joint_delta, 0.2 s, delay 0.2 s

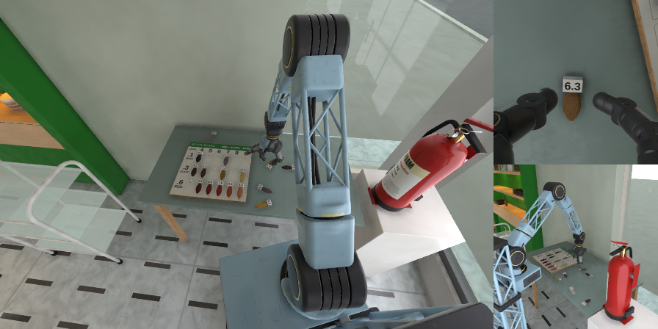R joints 9 44 0 109 1 27 -54, 675 -94 71, 0 1 -100, 72 70 0, 38, tips 0 -32 176, 30 124 157, 0 29 178, -30 122 160. Torso joints 571. Camera 14 185 916, 61 -14 -78, -23 -97 0

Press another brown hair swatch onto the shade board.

R502500498501499497500500t500500500i500500500m500500500r500504497
